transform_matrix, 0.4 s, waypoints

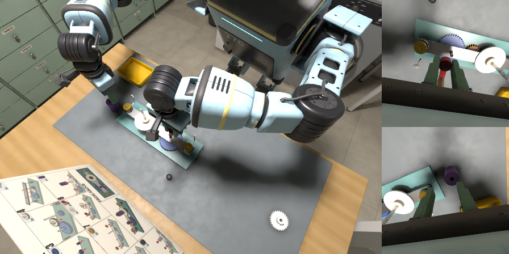R 620 -199 108, 0 0 -100, 0 -100 0, 44. L 565 64 128, 0 0 -100, 16 -99 0, 23. Base. Camera 713 291 676, -32 -32 -89, -70 72 0
right matrix: 1.000 -0.002 0.001 0.620 -0.002 -1.000 0.002 -0.199 0.001 -0.002 -1.000 0.108; gripper: 0.044
left matrix: 0.988 0.157 0.004 0.565 0.157 -0.988 0.000 0.064 0.004 0.000 -1.000 0.128; gripper: 0.023
base: 0.000 0.000 0.000

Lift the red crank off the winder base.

right matrix: 1.000 0.000 0.000 0.600 0.000 -1.000 0.000 -0.120 0.000 0.000 -1.000 0.156
left matrix: 0.987 0.158 0.003 0.553 0.158 -0.987 0.001 0.150 0.003 -0.001 -1.000 0.125; gripper: 0.013
base: 0.000 0.000 -0.001
